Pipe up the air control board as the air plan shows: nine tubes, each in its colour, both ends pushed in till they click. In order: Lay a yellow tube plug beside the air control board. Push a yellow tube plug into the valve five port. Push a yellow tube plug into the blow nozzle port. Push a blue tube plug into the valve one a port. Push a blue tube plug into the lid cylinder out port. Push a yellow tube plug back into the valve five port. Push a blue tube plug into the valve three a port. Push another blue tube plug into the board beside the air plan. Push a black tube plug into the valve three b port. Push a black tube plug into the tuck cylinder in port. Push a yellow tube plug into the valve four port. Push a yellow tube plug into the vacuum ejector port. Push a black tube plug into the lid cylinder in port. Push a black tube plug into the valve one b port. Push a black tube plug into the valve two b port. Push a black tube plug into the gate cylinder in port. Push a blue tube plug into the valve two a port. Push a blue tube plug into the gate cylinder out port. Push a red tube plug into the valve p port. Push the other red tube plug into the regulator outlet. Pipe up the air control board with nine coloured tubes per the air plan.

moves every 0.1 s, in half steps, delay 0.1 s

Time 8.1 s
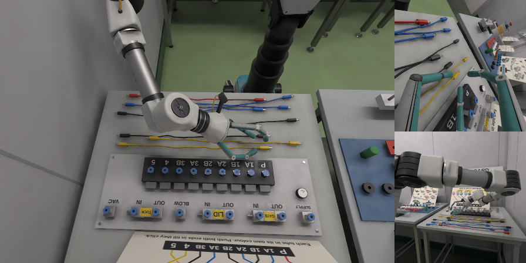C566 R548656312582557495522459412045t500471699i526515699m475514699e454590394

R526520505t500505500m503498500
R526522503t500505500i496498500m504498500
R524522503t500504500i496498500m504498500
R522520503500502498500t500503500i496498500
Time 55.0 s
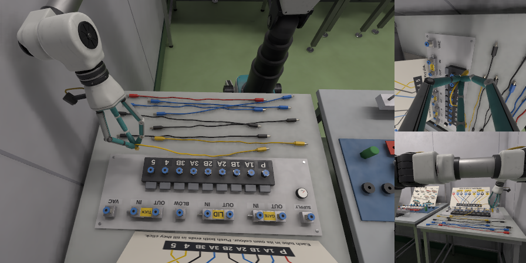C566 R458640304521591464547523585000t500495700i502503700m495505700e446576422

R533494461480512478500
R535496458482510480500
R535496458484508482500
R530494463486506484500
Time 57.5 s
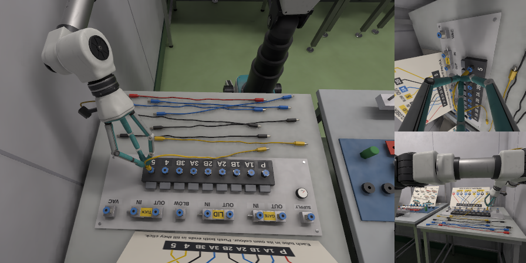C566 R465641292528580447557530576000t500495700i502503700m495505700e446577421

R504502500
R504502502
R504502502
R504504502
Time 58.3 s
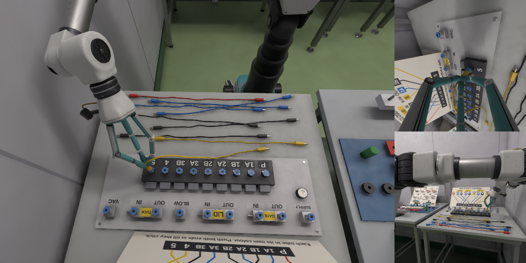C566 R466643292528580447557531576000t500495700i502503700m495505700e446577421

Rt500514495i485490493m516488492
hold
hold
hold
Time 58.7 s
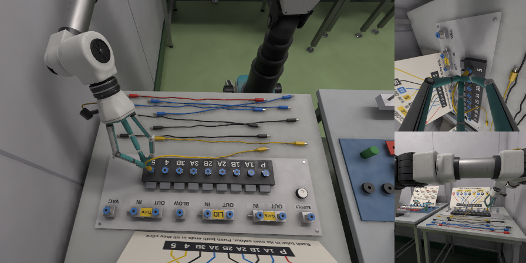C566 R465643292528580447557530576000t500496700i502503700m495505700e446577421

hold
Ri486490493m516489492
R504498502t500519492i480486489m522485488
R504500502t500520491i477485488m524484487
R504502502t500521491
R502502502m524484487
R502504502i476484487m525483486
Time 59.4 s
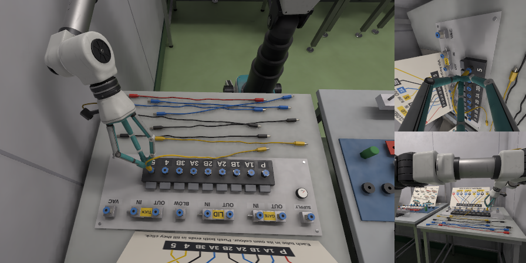C566 R466643292528580447557530576000t500496700i502503699m495505700e446577421

Rt500525488i472481483m530480482
R502504502t500529486i467479480m535478479
R502504500t500533483i463476475m539475475
R502506500t500537480i458474471m543473470
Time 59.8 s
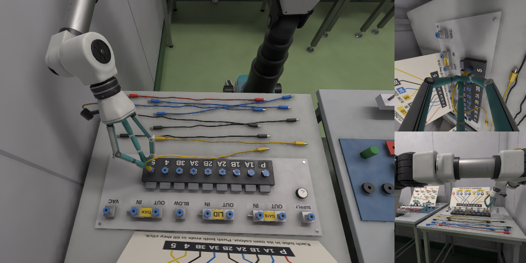C566 R465644292528580447557530576000t500496699i501503699m495504700e446577421

Rt500540478i455472467m547471466
R504504502i454471466m548471466
R502506502
hold
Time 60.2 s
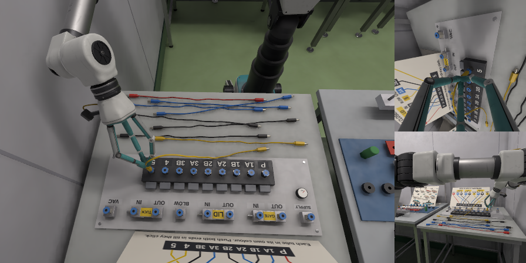C566 R466644292528580447557531576000t500497699i501503699m496504699e446577421

R502506502
R504506502
R504508502
hold
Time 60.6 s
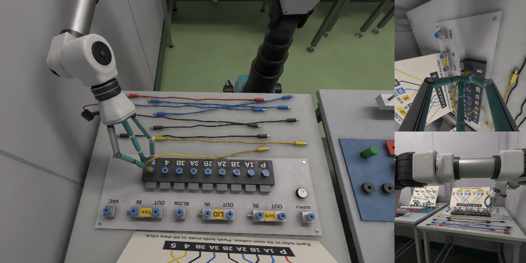C566 R466644292528580447557531576000t500497699i501503699m496504699e446577421

hold
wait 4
R502508504
R503508506
R501510508
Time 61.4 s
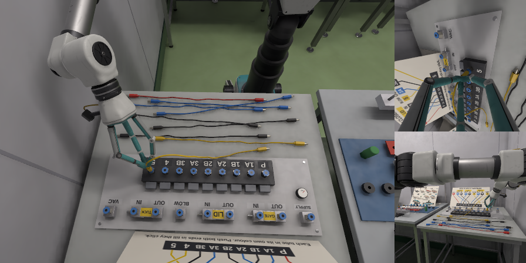C566 R466644292528580447557531576000t500497699i501503699m496504699e446577421

R501512508t500540478
R501512508
R501512506
R501514506
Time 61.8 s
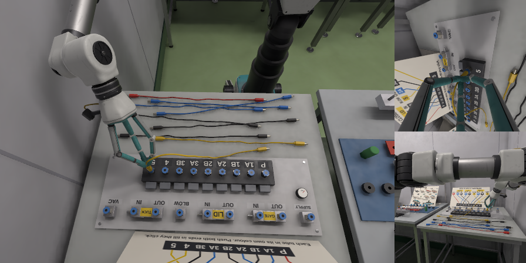C566 R465645293528580447557531576000t500497699i501503699m496504699e446577422

hold
R502516504
R502518504
hold
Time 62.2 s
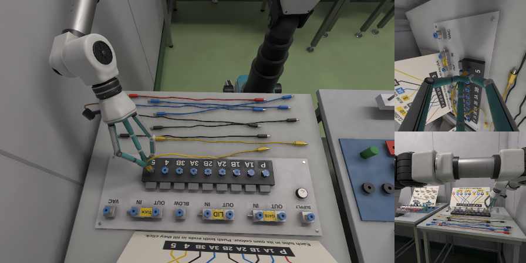C566 R465645293528580446557531576000t500497699i500503698m496504699e446577422

R502516504i457472468m547471466
Rt500538479i460473471m547472468
Rt500534482i465476476m541475473
Rt500529486i471480482m536479479
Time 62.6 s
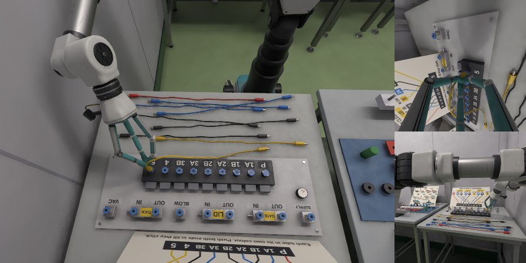C566 R465646293528580446557531576000t500496699i497502697m495503700e446577422

Ri470479481m537478478
Rt500531485i469478480m538477477
Rt500529486i472480482m535479479
Rt500523490i478484487m529483484
Rt500518493i484487492m523487489
Rt500513496i491491496m516491493
Rt500509497i496494498m511494495
R502504502t500507497i499496499m509496496
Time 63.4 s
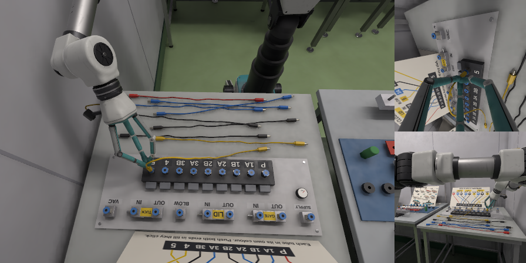C566 R465646293528580446557531576000t500495700i498502697m494503700e446577422

R502490500t500500499i504499500m502499498
R506484497509500505500t500493499i510502500m496503499
R509482493523500511500t500491500i511503501m494504500
R512484487534500516500i508503501
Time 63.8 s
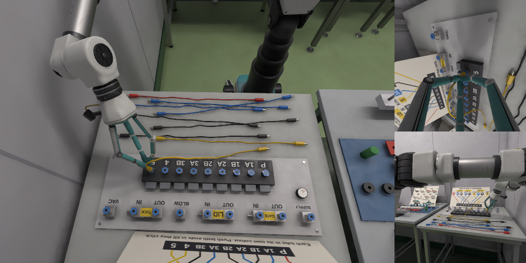C566 R465646293528581448557530577001t500493699i504504698m493504699e446577422

R510488485540500519500
R510488487542500521500
R510490487542500521500
R512490487542500521500
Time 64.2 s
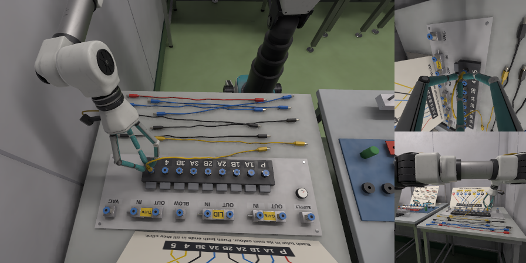C566 R466646292518593469554517583015t500486699i512507699m488507700e450577404

R512490487542502521500
R514492487542500521500
R514492487542500521500
R511492491532500518500
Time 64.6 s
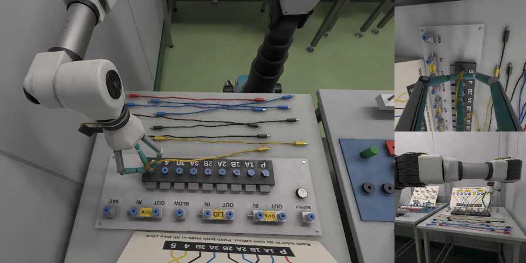C566 R467645291508599492553503585015t500486699i512507699m488507700e457575386

hold
hold
hold
hold
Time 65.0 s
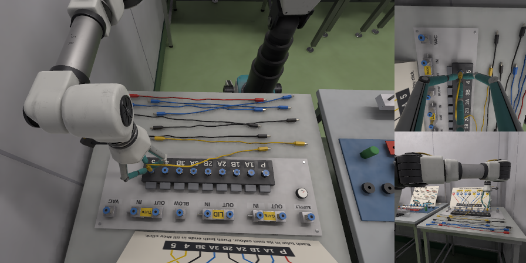C566 R467644291501600503553497585015t500486699i512507699m488507700e460574380

hold
hold
Rt500501500i499500500m501499500
R502498500t500505500i496498500m505497500
R502500500
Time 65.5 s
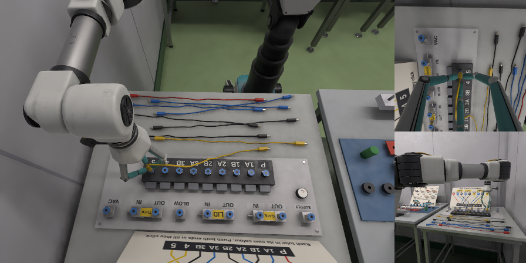C566 R467645291501600503553497585015t500486699i512507699m488507700e460574380

Rt500505500i496497500m505497500
R502500502t500505500i496497500m505497500
R502500502t500505500i496498500m505497500
R502502502t500505500i495497500m505497500
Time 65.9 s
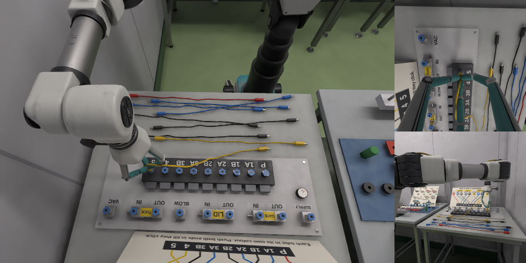C566 R467645290501600503553497585002t500493700i507504700m494503700e460575380

R502504502t500506499i495497499m506496499
R502506502t500507499i498498499m507496499
R502508502t500510496i489493495m512493495
R502510502t500510496i488493495m513493494
R502510502t500510496i487493495
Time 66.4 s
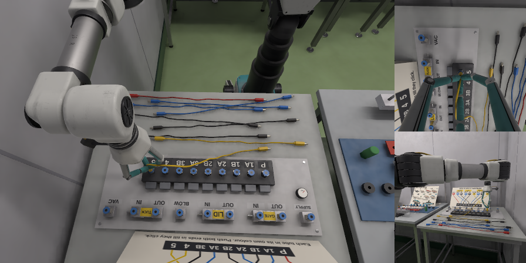C566 R467645290501600503553497585000t500494700i507504700m496502701e460575380

R502512502m512493495
R500512502
R500512502
R500512504
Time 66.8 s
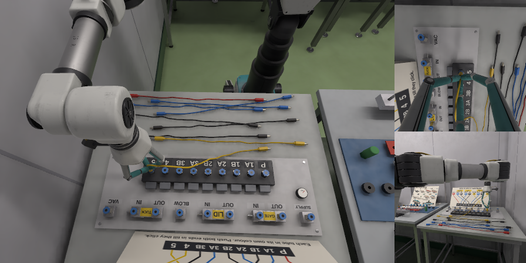C566 R468646290501600502553497585000t500495700i507504700m496502700e461575379

R500514504
R500516504
R500518504
R498520504
R498522502
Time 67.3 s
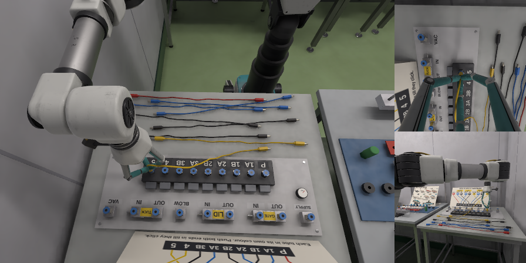C566 R468646290501600502553498585000t500495700i507504700m496502700e461575379

R498524502
R500526502
R500500500500500500500
R500500502
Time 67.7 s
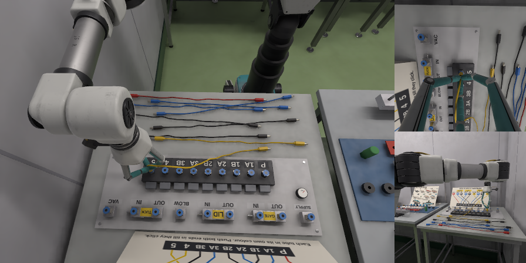C566 R468646290501600502553498585000t500495700i507504700m496503700e461575379

hold
hold
hold
R500504502
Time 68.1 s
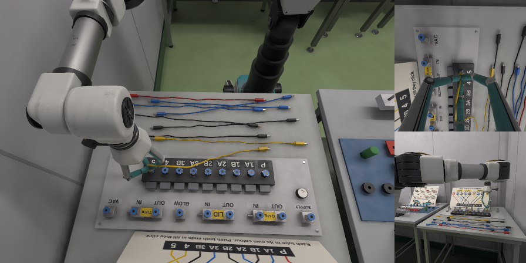C566 R468646290501600502553498585000t500495700i507504700m496503700e460575379

R500502504502500500500
R500500504
R500498504
R500496504
R500492504
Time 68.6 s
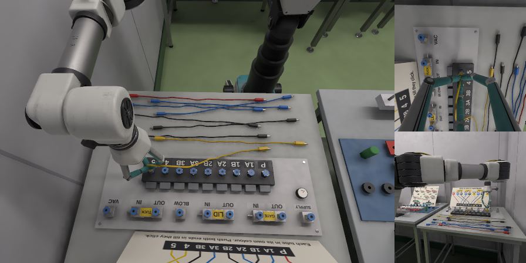C566 R467646290502600503553497585000t500495700i507504700m495502700e461575379

Rt500510496i486492495m514492494
R500490502t500511496i485491495m515492494
R502490502t500512495i484491494m517491493
R502488502t500513495i482490493m518490492
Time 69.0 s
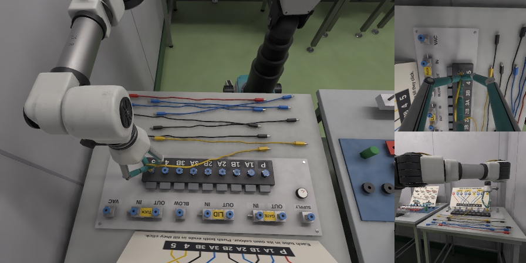C566 R467645290501600503553497585000t500495700i507504700m495502701e460575380

R502488502t500514494i481489492m519490491
R502486502t500515494i480489491m521489490
Rt500516493i478488490m522488489
Rt500517492i477487489m523487488
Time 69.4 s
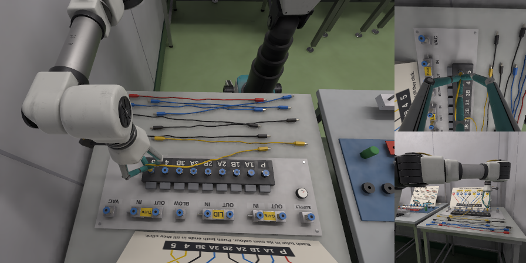C566 R467645290501600503553497585000t500496700i507503700m495502701e460575380

Rt500518492i476486489m525487488
Rt500520492i474486488m526486487
Rt500521491i473485487m527485486
Rt500522490i472484486m528484485
Ri471484485m530484484
Rt500523489i469483484m531483483
Rt500524488i468482483m532482482
R504496504t500525488i467481482m533482481
Rt500526487i466481481m535481480
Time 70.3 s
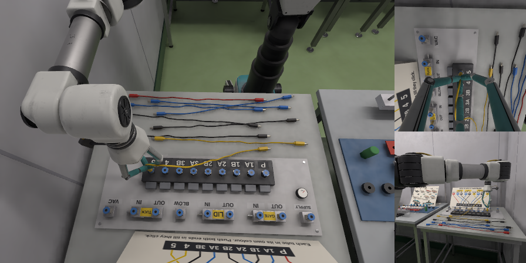C566 R467644290502600503553497585000t500496700i506503700m496502700e460574380

Rt500527487i465480480m536480479
Rt500528486i463480479m537480478
R502494502
R502496502
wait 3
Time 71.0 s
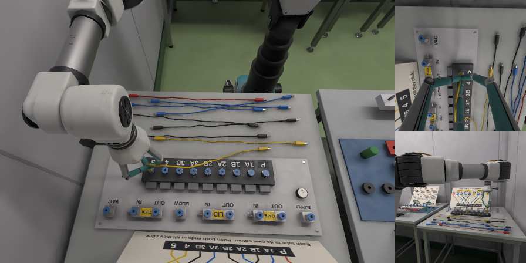C566 R467645290502600503553497585000t500496700i506503700m496502700e460575380

R502496502
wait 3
Ri464480480m536480479
Rt500517491i475486487m524487486
Rt500496498i497499496m501500496
Rt500481500i513508499m485510499
Rt500479501i515510500m483512500
Rt500484501i515509501m483511501
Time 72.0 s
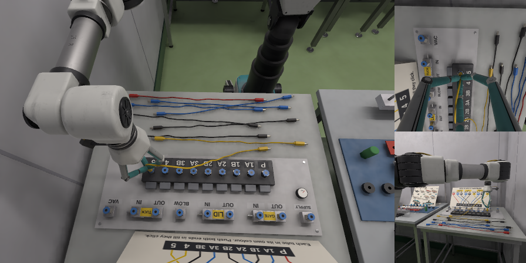C566 R467645290501600503553497585017t500483699i513507698m488507698e460575380

Rt500496500i505503501m494503501
Rt500501500
Rm501499500
Ri499500500m501499500
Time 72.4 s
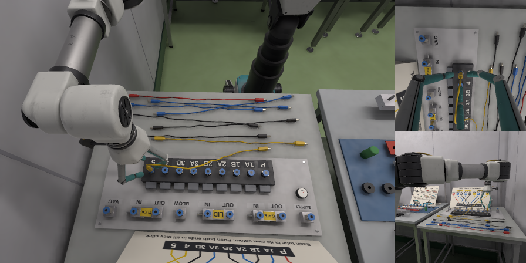C566 R467645290501600503553497585037t500475699i522512700m478513700e460575380

R501494506
R494480515502504500500
R487462529504510498500
R481450542506516497500
R480448550509522493500t500501500i499499500m502499500
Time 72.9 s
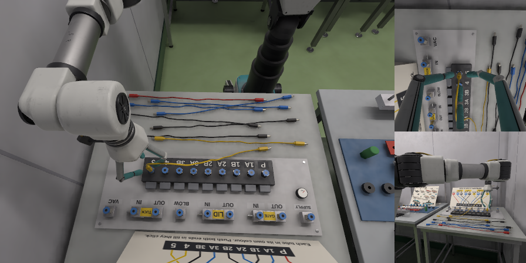C566 R466641293502600504555495583036t500476700i521513700m479512700e459573382

R488458549511530491500m501500500
R501472542513536489500m501500500
R516482538515540490500
R524486533515538490500
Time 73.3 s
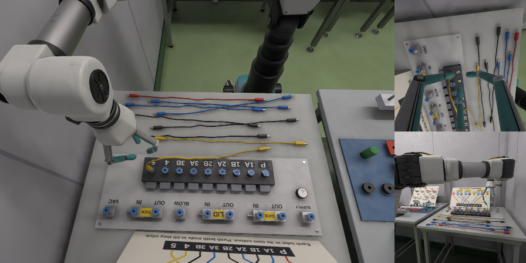C566 R464635301508599509569488572034t500477699i520512700m480512700e457573385

R521490525511528491500
hold
hold
hold
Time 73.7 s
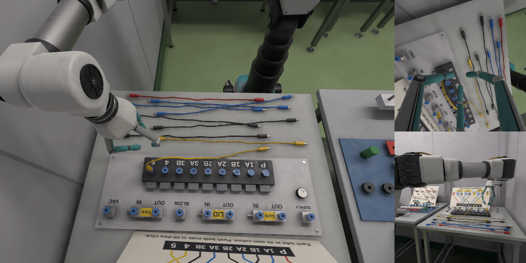C566 R467634305514598513578481560034t500477699i520512700m480512700e457573385

hold
R511496505502506500500t500505500i496498500m504497500
R521496510504512496500
R534496518509522495500t500505500i496498500m505497500
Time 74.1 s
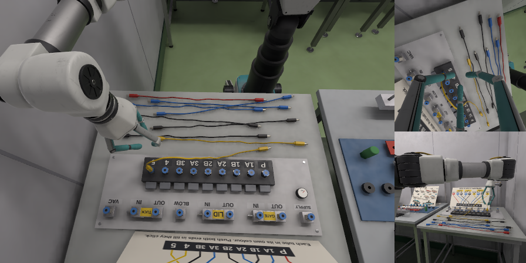C566 R468634305515598514579479557027t500481699i518510700m483510700e457573385

R541494525511528491500t500505500i496497500m505498500
R549494528513534491500i496497500m504498500
R555494529515538490500t500504499i495497499m505497499
R557498527516540488500t500511496i486492494m514491494
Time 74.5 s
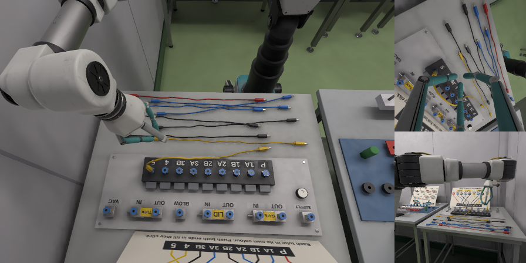C566 R476634309522596517587472541015t500486699i513507699m488507699e457574386

R558498525516540488500t500500501i499500500m499500500
R558498523516540488500t500497502m495503502
R560496521516540488500t500495502i506504503
R562498517518540488500
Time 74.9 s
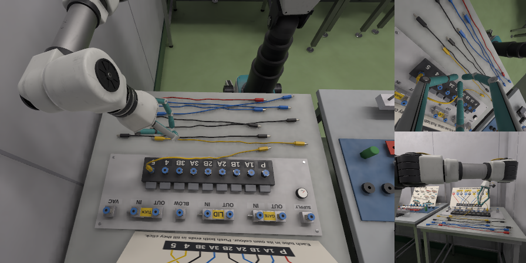C566 R486634313533592519592464516014t500487700i511506699m488507699e456576388

R563498515516540488500
R563498511516540488500
R564498507516540488500
R564500503516540488500
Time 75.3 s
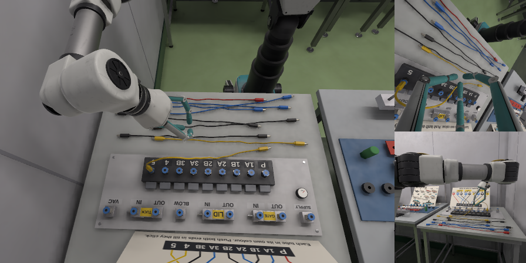C566 R496634315542589519591458495015t500486700i512507699m488507700e455577389

R564504501516540488500e497506506
R566506502516540488500
R568506500516540488500
R570508500516540488500
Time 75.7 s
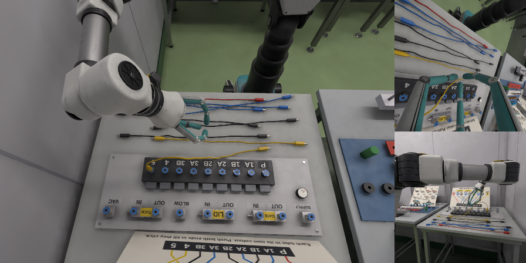C566 R507634315552584516584454470015t500486700i512507699m488507700e455578390

R571512498516540488500
R568514500516540488500
R569516498516540488500
R569520498516540488500
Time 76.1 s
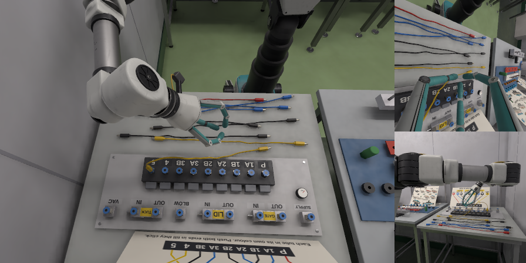C566 R519636314560579511571453448015t500486700i512507699m488507700e454580392

R567522496516540488500
R565526495516540488500
R563528495514540487500
R561532497513540489500
